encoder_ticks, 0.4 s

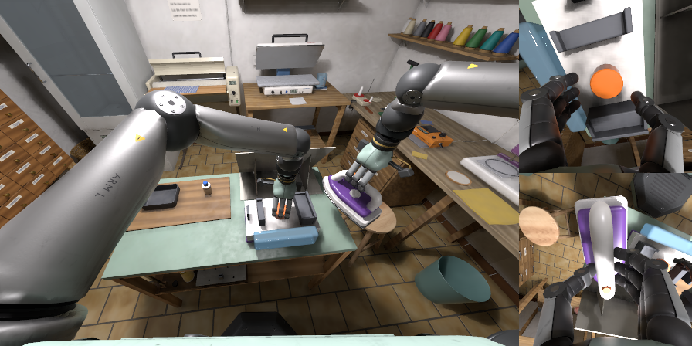R joints 131 50 -132 105 -76 22 18, 516 -340 278, 0 0 -100, -51 86 0, 22, tips 0 -21 144, 23 19 147, 0 19 146, -23 19 147. L joints 104 -10 -119 76 -63 20 -16, 523 -95 141, 0 0 -100, 98 -22 0, 77, tips 0 48 145, 23 -47 147, 0 -47 147, -23 -47 147. Torso joints 758. Base. Camera 138 -4 706, 70 0 -71, -1 -100 0
3543,2612,550,3240,1188,2303,2252,22,0,-21,144,23,19,147,0,19,146,-23,19,147,3227,1939,699,2907,1330,2277,1866,77,0,48,145,23,-47,147,0,-47,147,-23,-47,147,758,0,0,2048

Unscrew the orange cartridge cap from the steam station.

3547,2612,552,3242,1184,2306,2252,7,0,8,130,23,1,140,0,1,140,-23,1,140,3190,1931,677,2887,1350,2254,1858,69,0,45,145,23,-43,147,0,-43,147,-23,-43,147,758,0,0,2048
